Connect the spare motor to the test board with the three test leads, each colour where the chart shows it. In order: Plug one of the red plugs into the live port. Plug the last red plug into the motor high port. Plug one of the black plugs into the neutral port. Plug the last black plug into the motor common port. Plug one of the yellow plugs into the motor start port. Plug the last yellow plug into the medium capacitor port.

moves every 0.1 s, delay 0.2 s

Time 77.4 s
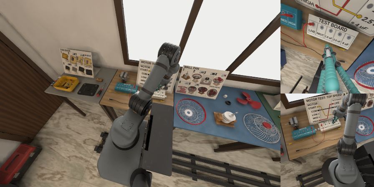C554 R536680393468595507564516575002e535566358 E423554

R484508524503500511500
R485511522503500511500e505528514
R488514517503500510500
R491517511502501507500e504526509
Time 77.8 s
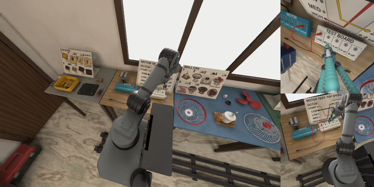C554 R530683403453588510560524576002e538577364 E423554

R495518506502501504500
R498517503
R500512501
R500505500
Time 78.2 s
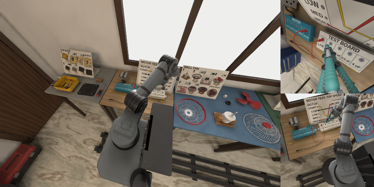C554 R527691407446583512559527576002e540588367 E423554

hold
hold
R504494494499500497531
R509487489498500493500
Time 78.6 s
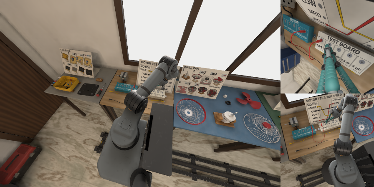C554 R527692407446584512559527576002e540588368 E423554

R513479484497500489500
R514477480496500487500e479466488
R514482478496500486500
R513491477496500485500
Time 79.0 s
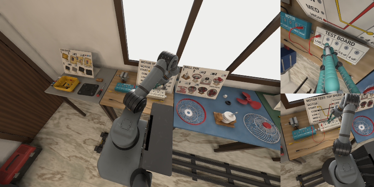C554 R532684401459591510563520575021e534575364 E423554

R513496476496500485500
R513499475495500485500
R513500475495499484500
R513502474495499484500
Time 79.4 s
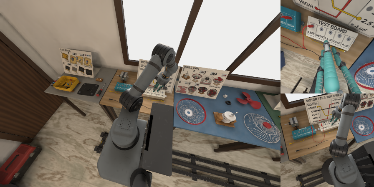C554 R538681390480598505566509574033e525565359 E423554

R513503474495500484500
R513503474495500484500
R511502475496500484500
R509502476496500484500
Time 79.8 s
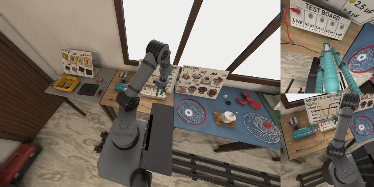C554 R544682379504600500567498574033e517560356 E423554

R507502479495500484500
R507502482495501484500
R508502484496501483500
R509503484496500483500
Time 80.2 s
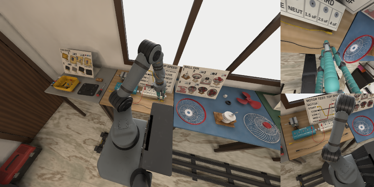C554 R547683371523597496566488575033e510560354 E423554

R509505484495500483500
R509506486495501483500
R508508487496501483500
R508509487496500483500
